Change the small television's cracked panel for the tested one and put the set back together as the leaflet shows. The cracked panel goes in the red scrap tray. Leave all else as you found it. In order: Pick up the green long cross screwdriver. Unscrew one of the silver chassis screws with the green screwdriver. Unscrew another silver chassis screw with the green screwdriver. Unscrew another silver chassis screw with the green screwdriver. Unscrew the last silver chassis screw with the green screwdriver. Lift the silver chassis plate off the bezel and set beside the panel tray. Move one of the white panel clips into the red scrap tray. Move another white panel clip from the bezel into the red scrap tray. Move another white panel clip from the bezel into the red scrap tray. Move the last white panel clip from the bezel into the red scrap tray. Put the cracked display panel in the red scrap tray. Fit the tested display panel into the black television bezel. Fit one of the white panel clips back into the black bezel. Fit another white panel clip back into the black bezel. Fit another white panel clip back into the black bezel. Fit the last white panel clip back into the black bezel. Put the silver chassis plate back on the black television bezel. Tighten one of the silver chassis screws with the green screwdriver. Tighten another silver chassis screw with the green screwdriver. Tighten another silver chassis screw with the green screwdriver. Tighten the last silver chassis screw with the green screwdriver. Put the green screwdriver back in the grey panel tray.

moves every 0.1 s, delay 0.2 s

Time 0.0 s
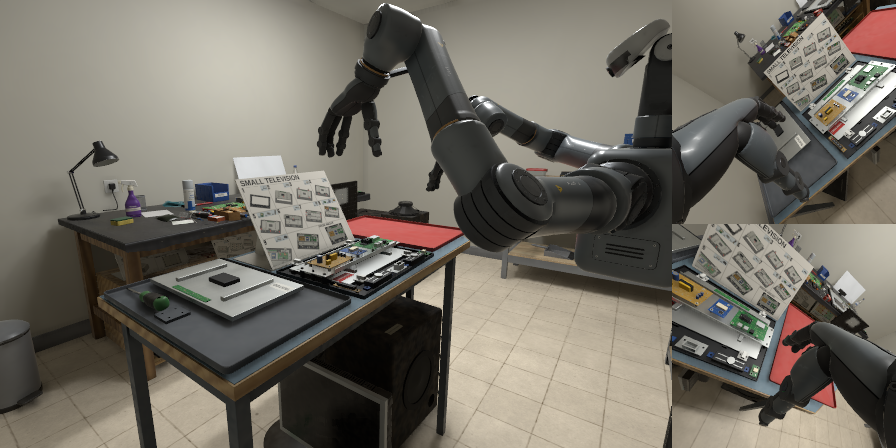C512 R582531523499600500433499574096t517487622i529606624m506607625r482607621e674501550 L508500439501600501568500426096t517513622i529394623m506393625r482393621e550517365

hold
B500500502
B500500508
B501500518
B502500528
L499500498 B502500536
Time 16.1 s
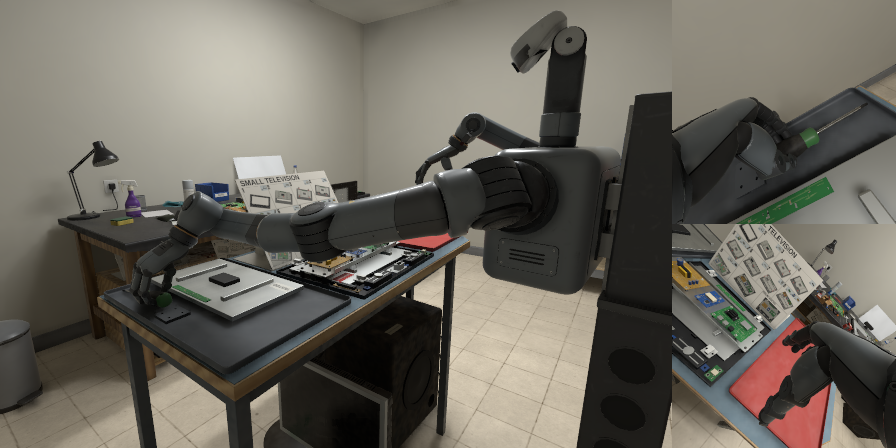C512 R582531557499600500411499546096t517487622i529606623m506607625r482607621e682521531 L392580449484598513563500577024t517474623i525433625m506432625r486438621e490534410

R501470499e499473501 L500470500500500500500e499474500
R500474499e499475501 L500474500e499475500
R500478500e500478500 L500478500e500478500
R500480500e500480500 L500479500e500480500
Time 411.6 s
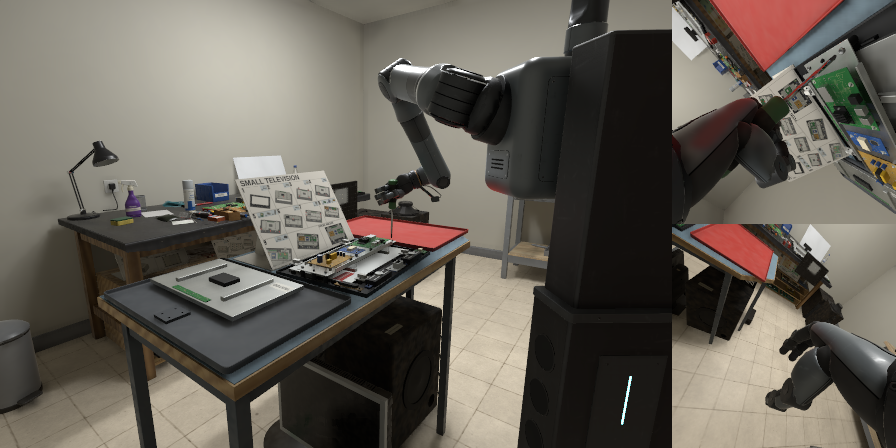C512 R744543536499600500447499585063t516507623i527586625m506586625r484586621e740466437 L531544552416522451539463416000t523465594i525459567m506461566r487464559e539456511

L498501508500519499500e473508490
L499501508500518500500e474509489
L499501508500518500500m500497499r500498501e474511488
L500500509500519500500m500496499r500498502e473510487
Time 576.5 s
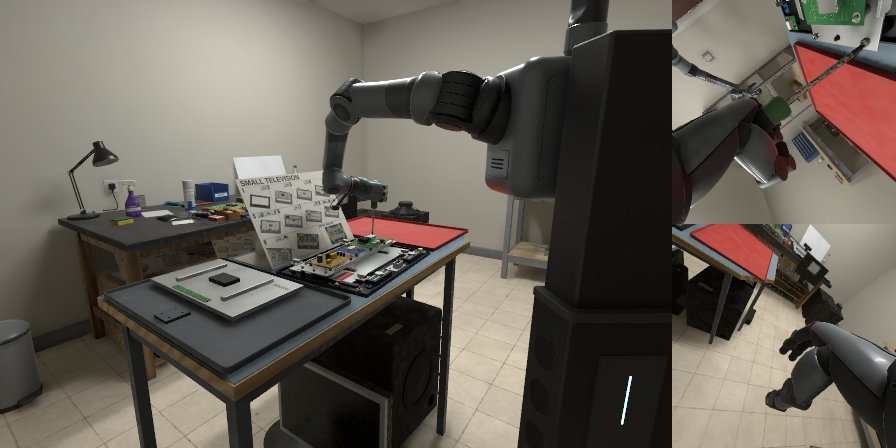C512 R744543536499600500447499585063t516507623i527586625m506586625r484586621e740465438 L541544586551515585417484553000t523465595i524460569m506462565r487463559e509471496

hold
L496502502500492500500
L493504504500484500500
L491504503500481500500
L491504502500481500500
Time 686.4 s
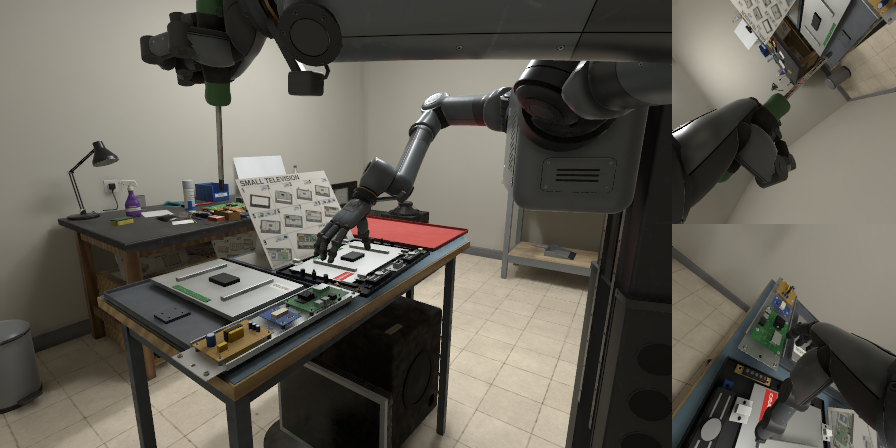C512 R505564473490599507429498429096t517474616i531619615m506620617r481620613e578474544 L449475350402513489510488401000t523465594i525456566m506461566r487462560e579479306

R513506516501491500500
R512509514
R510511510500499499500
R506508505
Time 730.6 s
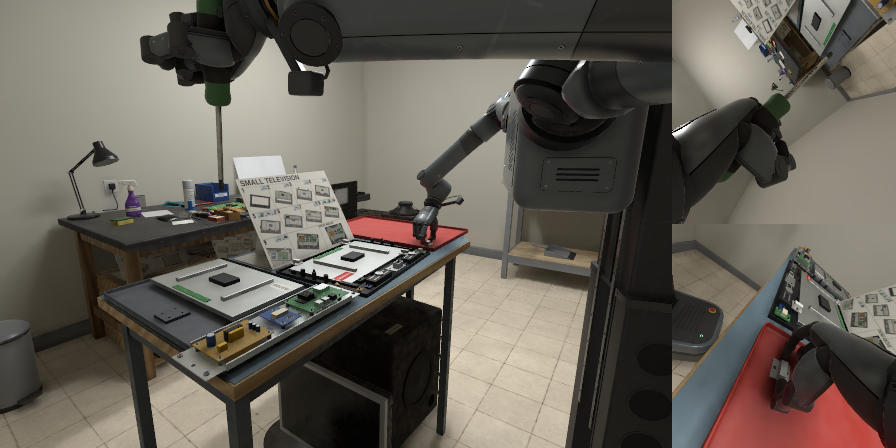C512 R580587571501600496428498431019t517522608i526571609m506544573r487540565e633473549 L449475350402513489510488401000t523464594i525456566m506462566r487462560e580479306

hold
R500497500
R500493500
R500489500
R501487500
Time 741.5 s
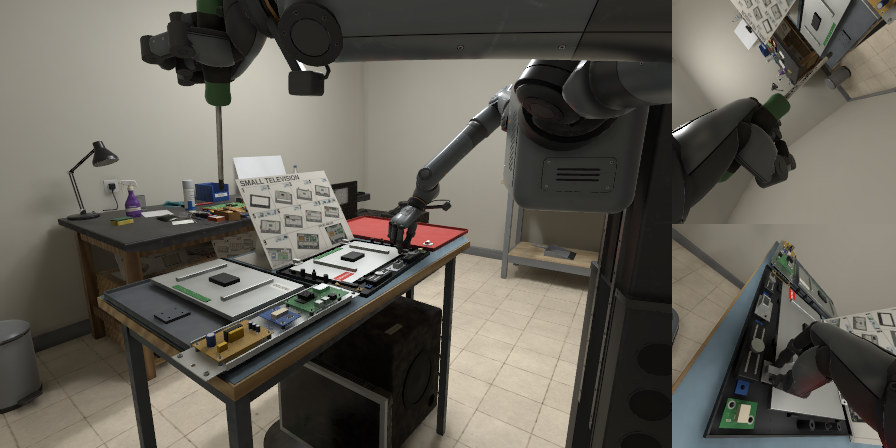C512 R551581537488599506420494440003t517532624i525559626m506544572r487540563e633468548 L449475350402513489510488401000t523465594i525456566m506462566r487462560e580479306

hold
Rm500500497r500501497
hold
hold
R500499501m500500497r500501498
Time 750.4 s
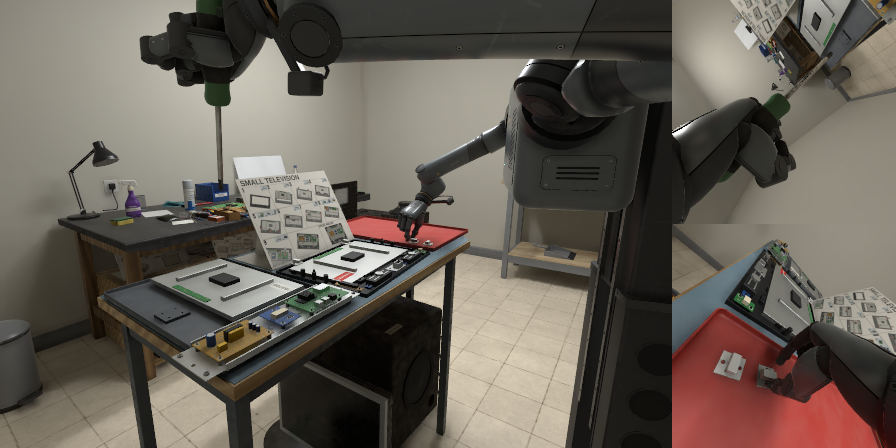C512 R565581578483598502423488437012t517525624i525564625m506544575r487540566e642486547 L449475350402513489510488401000t523465594i525456566m506462566r487462560e580479306

R499485500t500504500e506493498 Le500498499
R500490500t500504499e504496498
R500497500t500503499
hold
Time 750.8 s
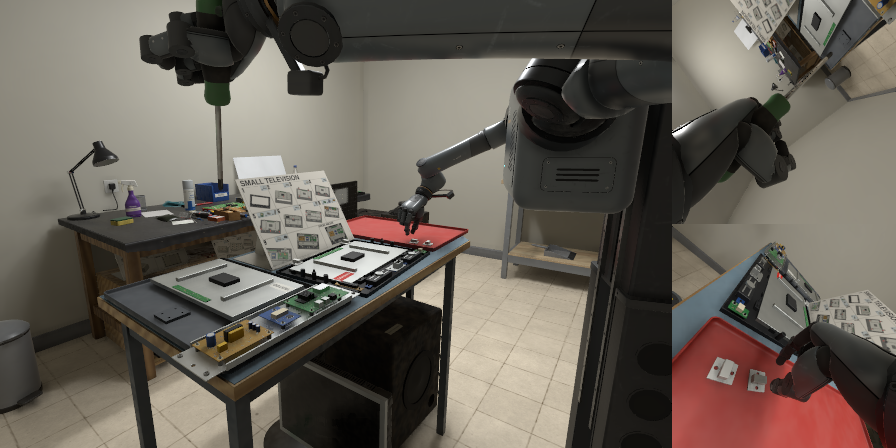C512 R565576578483598502423488437011t517526624i525564625m506544575r487540566e644483546 L449476350402513489510488401000t523465594i525456566m506462566r487462560e580479306

hold
R496496500t500502500i500499500e502502500
R490491500i500497499e502504500
R483488498t500501500i500499500
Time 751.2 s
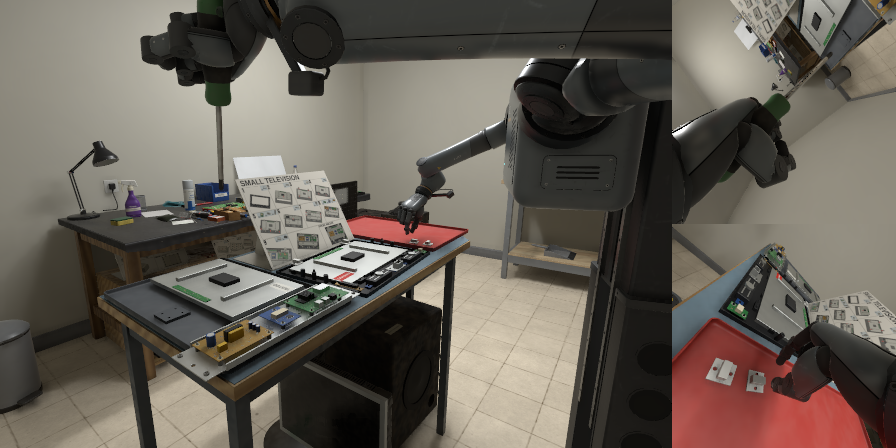C512 R565575579483598502423488437009t517528623i525564625m506544575r487540566e645483546 L449475350402513489510488401000t523465594i525456566m506462566r487462560e580478306

R476487496501500501500t500502499i500497499
R468492493502501501500t500505499i500495499m500500497r500501498
R462498490502501501500t499500500i500501500m500500501r500500501
R459501490502501502500m500500501r500500501
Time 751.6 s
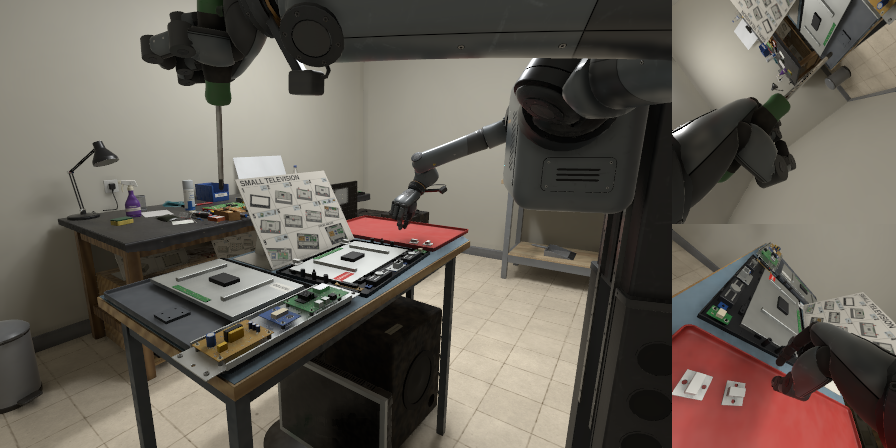C512 R556570577482598503423488437006t517530623i525561624m506544575r487540566e644484546 L449475350402513489510488401000t523465594i525456566m506462566r487462560e580478306

R458502490502501502500
R459502490502502502500
R461502489503502502500
R460502488503501502500e479512503
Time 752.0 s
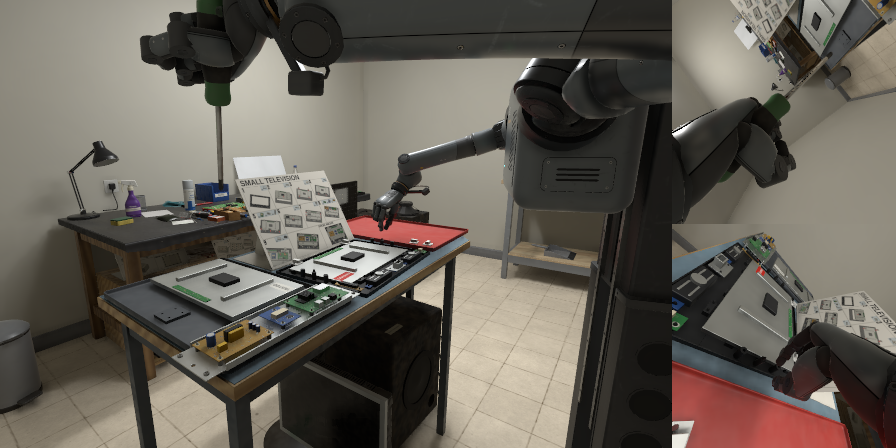C512 R538571573480598506423488438006t517530623i525563624m506544575r487540567e637491548 L449475350402513489510488401000t523465594i525456566m506462566r487462560e580478306

R460501489502501503500e476513503
R463503491502501502500
R469506494502501501500
R475507499
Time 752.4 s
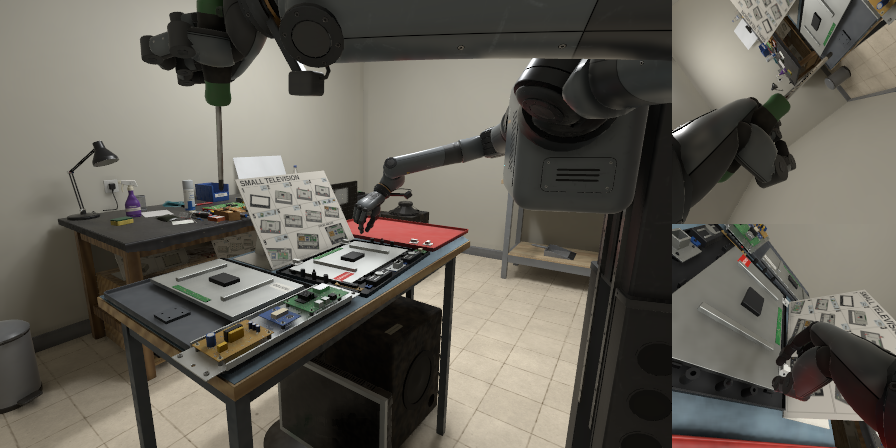C512 R521572568478597509422488439007t517530623i525563624m506544575r487540567e627497550 L449476350402513489510488401000t523465594i525456566m506462566r487462560e580479306

R481507503
R485507504
R488508504
R493506502
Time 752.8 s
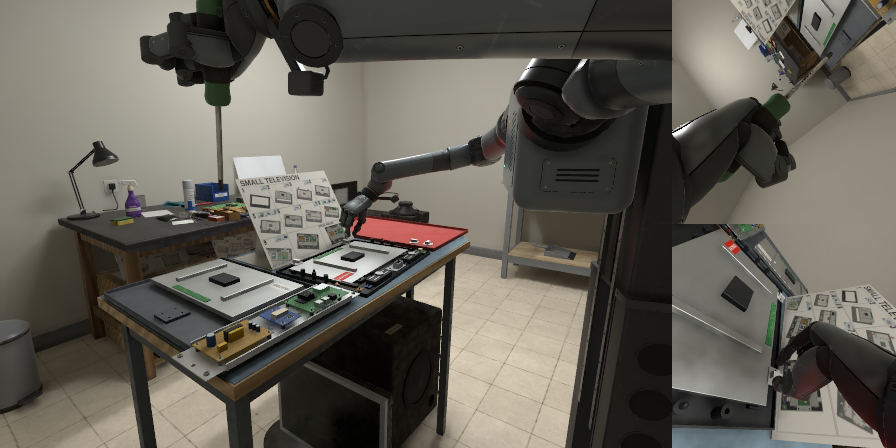C512 R510575568478597511421488439007t517530623i525563624m506544575r487540567e618504549 L449476350402513489510488401000t523465594i525456566m506462566r487462560e580479306

R497504500
R500503500
hold
hold
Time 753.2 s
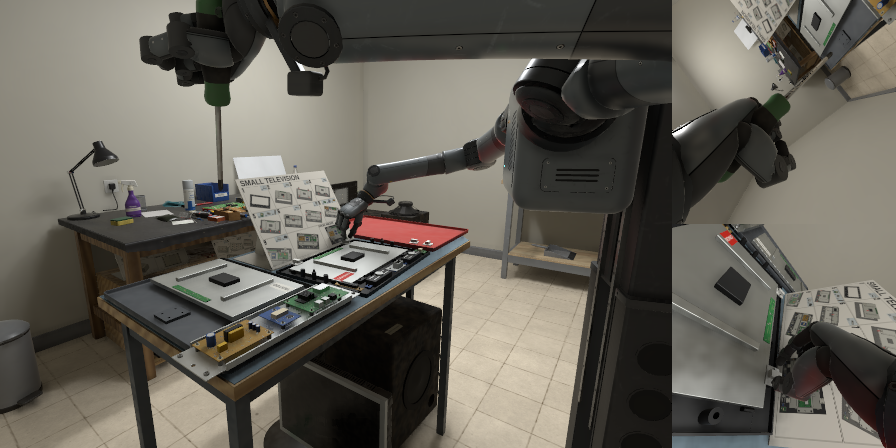C512 R507577569477597511421488439007t517530623i525563624m506544575r487540567e614507548 L449476350402513489510488401000t523465594i525456566m506462566r487462560e580479306

R500500501
hold
R500500500500500501500
hold
hold
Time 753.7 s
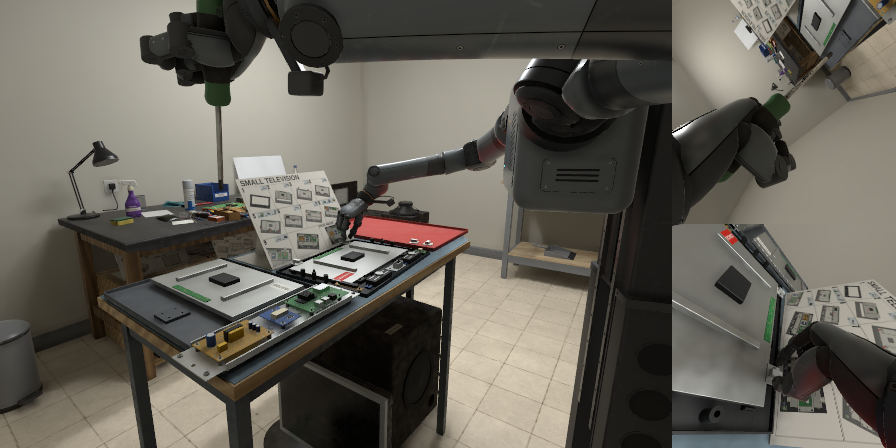C512 R507578569477597511421488439007t517530623i525563624m506544575r487540567e613507548 L449475350402513489510488401000t523465594i525456566m506462566r487462560e580479306

R501502500
R502504499
R501504499
R500504500
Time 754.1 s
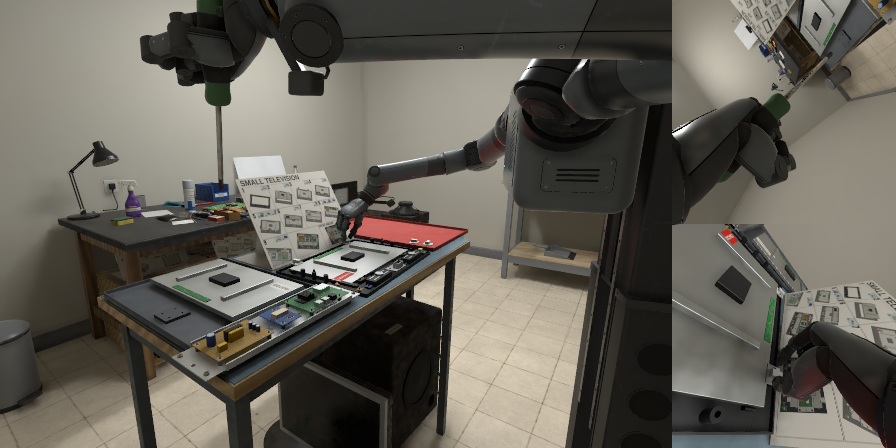C512 R507578569477597511422488439007t517530623i525563624m506544575r487540567e614507548 L449475350402513489510488401000t523465594i525456566m506462566r487462560e580479306

R500503500
hold
R500501500
hold
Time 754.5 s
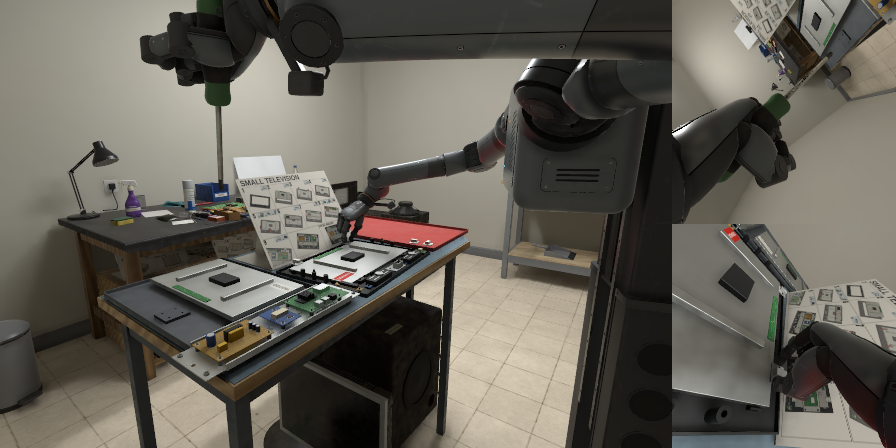C512 R508580569477597511421488439007t517530623i525563624m506544575r487540567e614508548 L449475350402513489510488401000t523465594i525456566m506462566r487462560e580479306

hold
hold
R500500500
R499501500
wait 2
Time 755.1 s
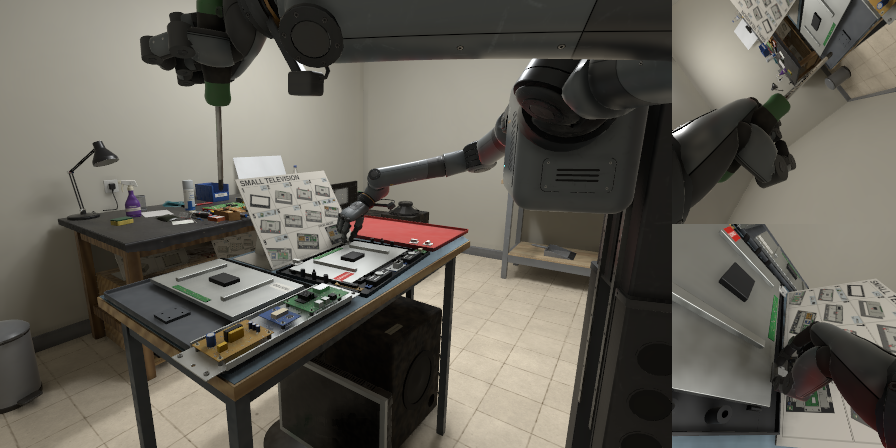C512 R508580569477597511421488439007t517530623i525563624m506544575r487540567e614509547 L449475350402513489510488401000t523465594i525456566m506462566r487462560e580479306

hold
Rt500504500i500497500
hold
Ri499496500
Rt500499500i499496500
Rt500501500i500499500
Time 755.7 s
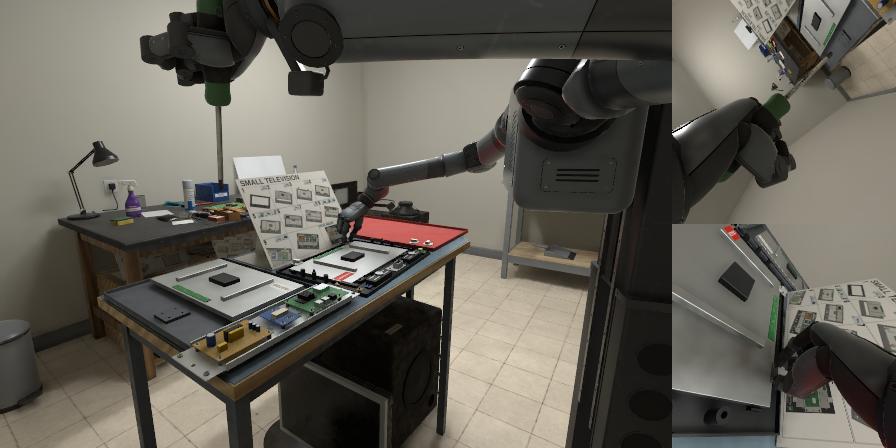C512 R507580569477597511421488439003t517532623i525561625m506544575r487540567e613509547 L449475350402513489510488401000t523465594i525456566m506462566r487462560e580479306

Rt501505498i500496498m500500498r500500498
Rt501506499i500495498m500500497r500500497
Rt501507498
Rt501508498i499493498m500500497r500500497
Rt501509497i499492497m500500497r500500497
Rm500500497
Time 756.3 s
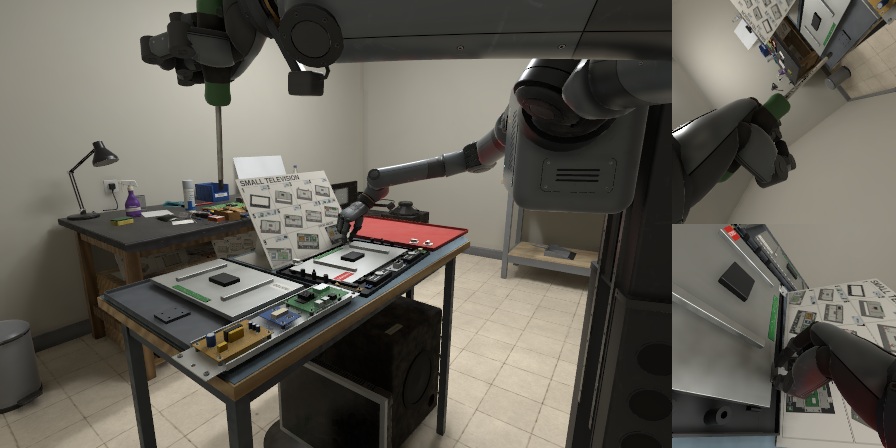C512 R507580569477597511421488439003t516533623i525560625m506544572r487540564e613509547 L449475350402513489510488401000t523465594i525456566m506462566r487462560e580479306

Rm500500497r500500497
Rt501510497i499491497m500500497r500500497
Rm500500497
R500499500m500500497r500501497
R500498500
R500497500m500500497
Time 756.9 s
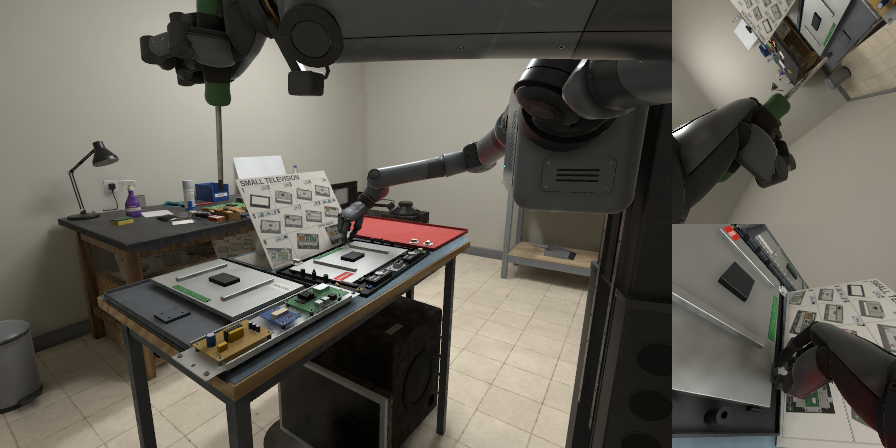C512 R507580569476597511421488439003t516533623i525560625m506544567r487540559e613509547 L449475350402513489510488401000t523465594i525456566m506462566r487462560e580479306

R500497500m500501498r500501499
hold
R500497499
hold
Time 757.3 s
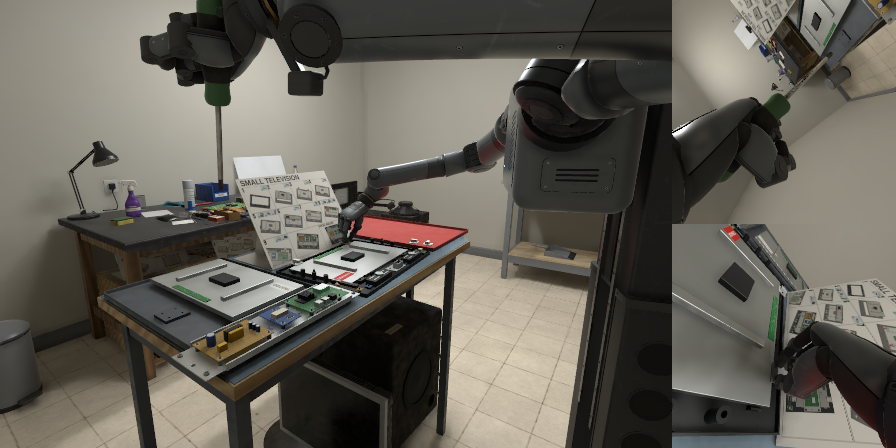C512 R507580569477597511421488439001t516533623i524558624m506544564r487541557e613509547 L449475350402513489510488401000t523465594i525456566m506462566r487462560e580479306

Rt502508498r500501500
Rt501502500i500499500m500500501
Rm500500502r500500502
R501501500t501501500i500499500
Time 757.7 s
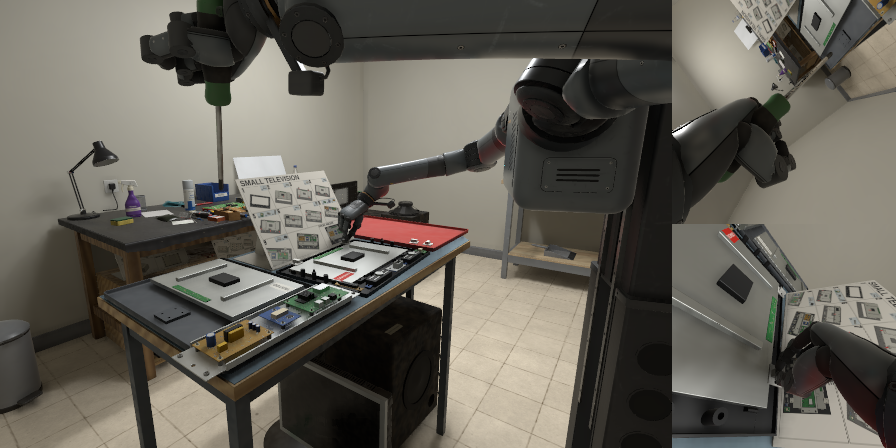C512 R507579568476597511422488439000t517540621i524553622m506545564r487542557e614508548 L449475350402513489510488401000t523465594i525456566m506462566r487462560e580479306

R501499500i500498499r500500501
R501497501i500499500
R503495502500500499500i500499500
R511495505499499497500i500498500m500500499r500500499
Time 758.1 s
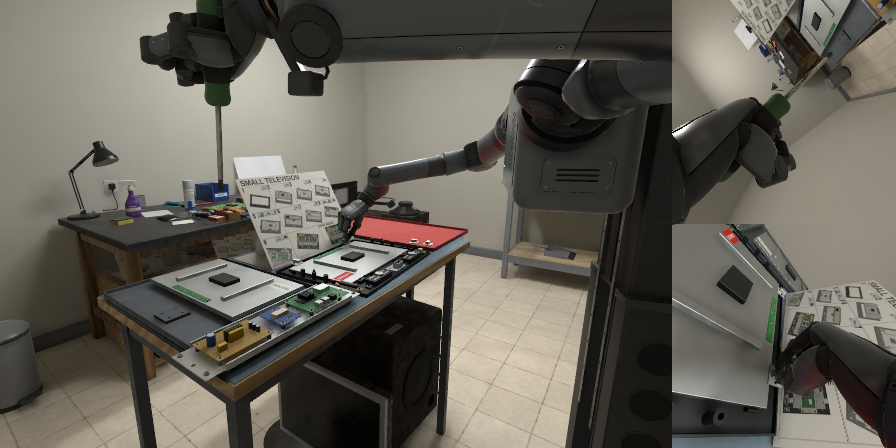C512 R507578568477597511421488439000t517541621i524553623m506545565r487542558e614508548 L449476350402513489510488401000t523465594i525456566m506462566r487462560e580479306

R520496508498498494500t500498502i500501502m500499510r500498509
R527496511497497493500i500500502
R529496512497497492500t500499502i500499501
R526499510497498493500t500502501i500496500e504489503
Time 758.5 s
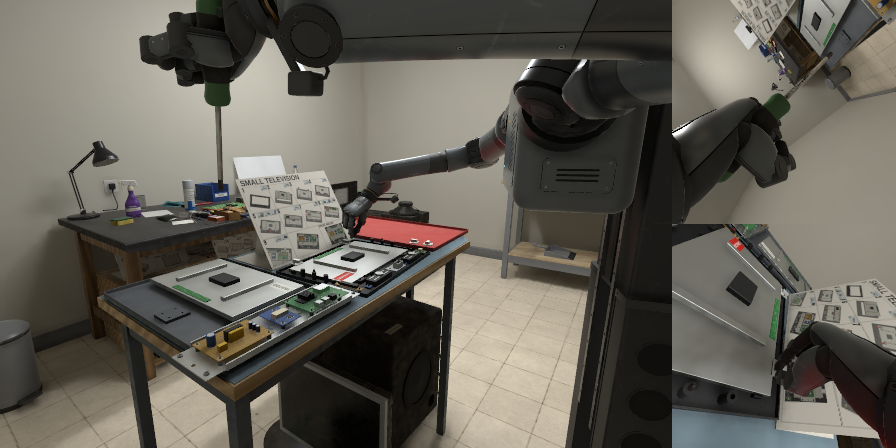C512 R514576571482598509422492438000t517539622i524554624m506544570r487541562e616506549 L449476350402513489510488401000t523465594i525456566m506462566r487462560e580479306

R519502506498498495500t500504500e503493502
R512505501499499497500t500503499i500496499m500500499r500500499
R507509497t500508498i499491497m500500497r500500497
R503509497t501511496i499488495
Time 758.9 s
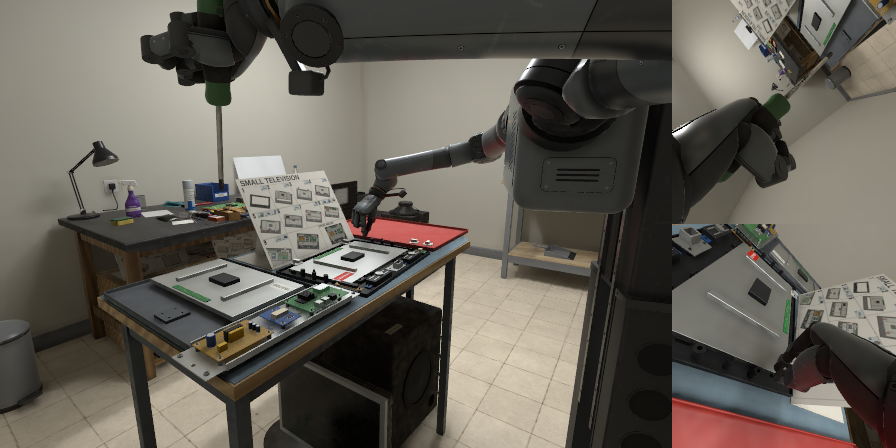C512 R524577575490599505424496436000t517540624i524552625m506544575r487541567e618502550 L449476350402513489510488401000t523465594i525456566m506462566r487462560e580479306

R503508497m500500497r500500497
R502506498m500500497r500500497
R500505499i499490496m500500497r500500497
R500504500m500500497r500500497
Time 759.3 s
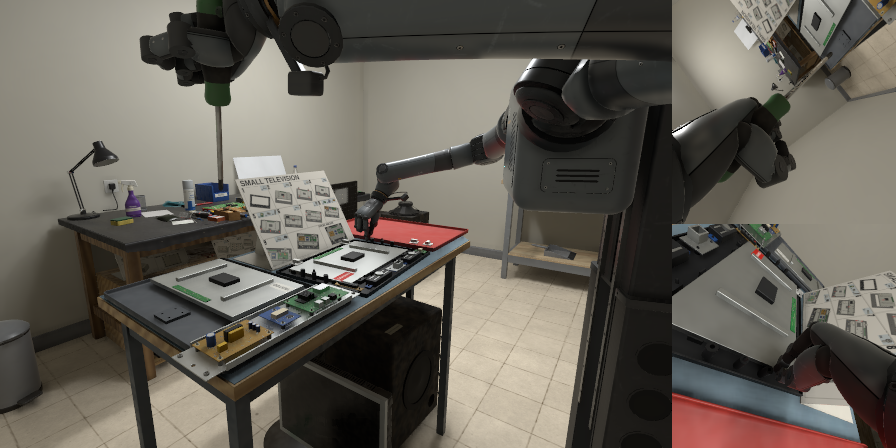C512 R526580573491600505423496436000t515542623i524550624m506544572r487541564e619503549 L449476350402513489510488401000t523465594i525456566m506462566r487462560e580479306

R500503500m500500497r500500497
Rm500500497
Rm500500497r500501497
Rm500500497
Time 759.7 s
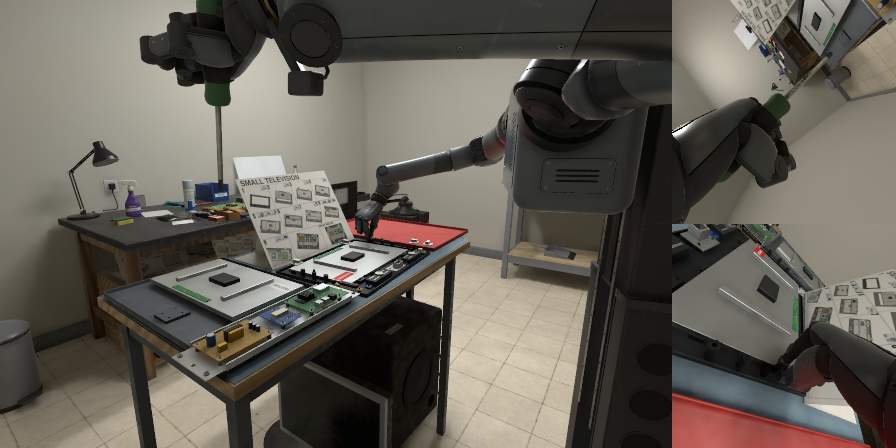C512 R526582573491600505424496436000t515542623i524550625m506544568r487541560e619504549 L449476350402513489510488401000t523465594i525456566m506462566r487462560e580479306

Rm500500497r500501498
Rm500501498r500501499
R502500500r500501499
R504500499m500501499
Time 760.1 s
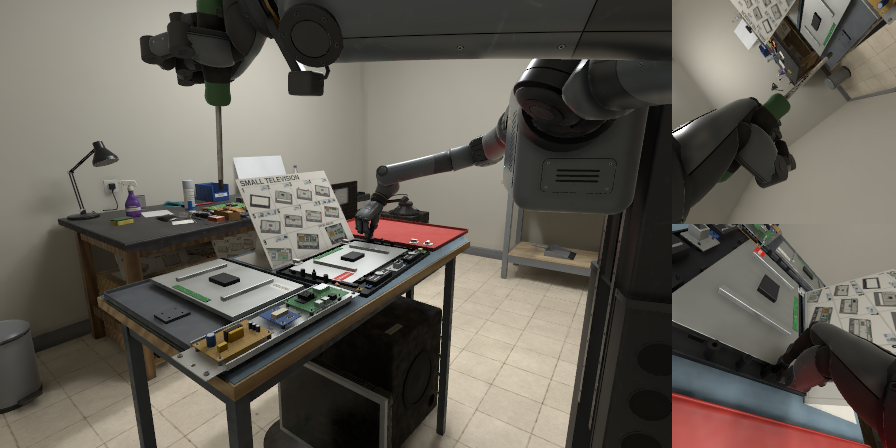C512 R526582573491600505424496436000t515542623i524550625m506544564r487542557e619504549 L449475350402513489510488401000t523465594i525456566m506462566r487462560e580479306

R505499498
R505498498
R506499498
R508500497
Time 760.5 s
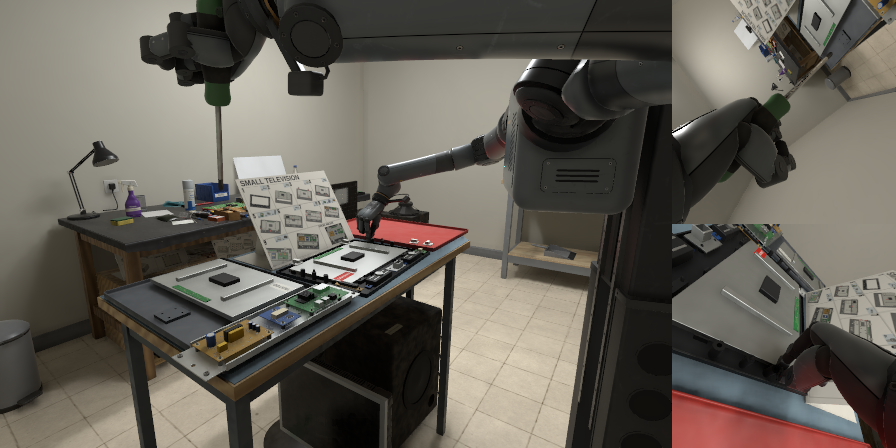C512 R527582573491599505423496436000t515542623i524550625m506545563r486543557e620503549 L449476350402513489510488401000t523465594i525456566m506462566r487462560e580479306

R510499497
R511499497
R511500498 L501499500
R509501498
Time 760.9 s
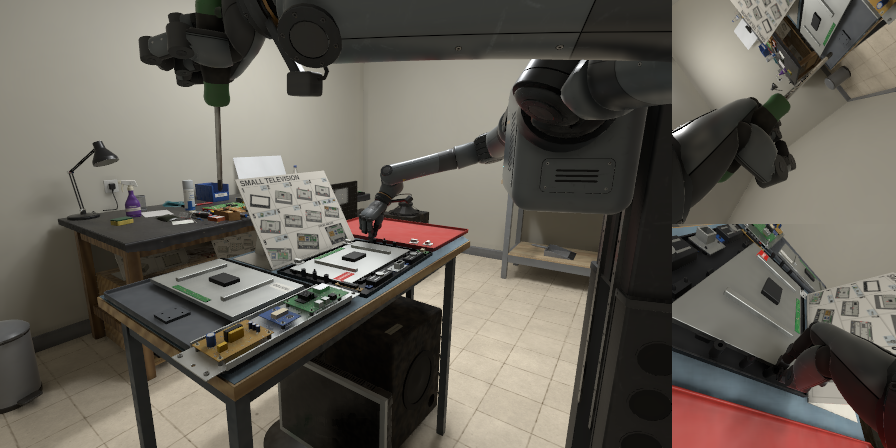C512 R530581572491599505423496436000t515542623i524550625m506545563r486543557e623502549 L449476350402513489510488401000t523465594i525456566m506462566r487462560e580479306

R508501498
R507501497
R504501497
hold
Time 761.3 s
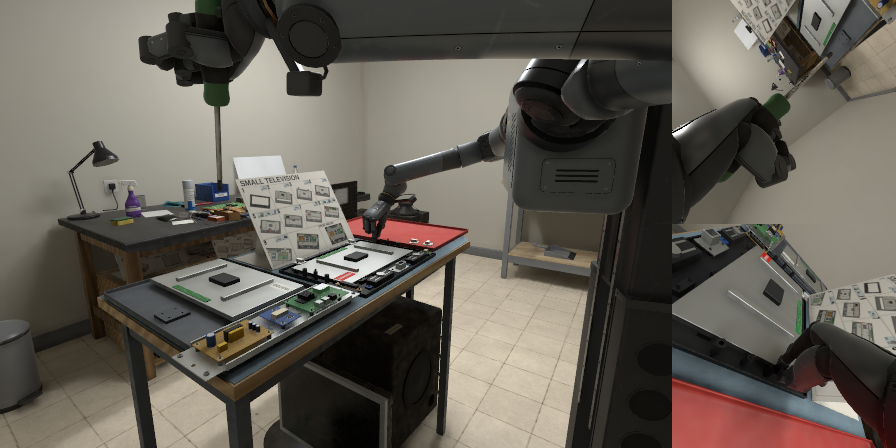C512 R532581571491599505423496436000t515542623i524550625m506545563r486543556e626500549 L449476350402513489510488401000t523465594i525456566m506462566r487462560e580479306

hold
L501500499
hold
R502499499
R501497499
